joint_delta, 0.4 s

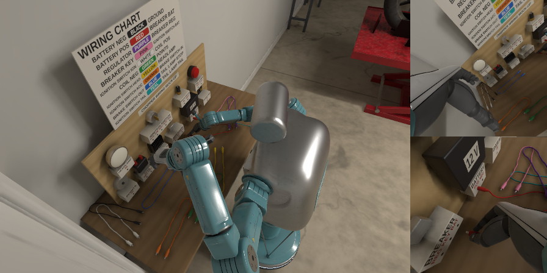R joints 56 20 -52 107 -160 102 -22, 578 -84 865, 56 54 -63, 13 -81 -57, 1, tips 16 35 125, 16 56 126, 7 45 63. L joints 33 124 32 107 125 -93 32, 329 341 1283, 0 0 -100, -100 0 0, 96, tips 15 12 123, 21 -106 124, 4 -106 125. Torso joints 232. Base. Camera 13 601 1927, 35 -52 -78, -87 -49 -6

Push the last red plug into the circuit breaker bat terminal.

R547471452435495518603499t501509498i501492498m500500500 L500499499501499501501500 B500500500
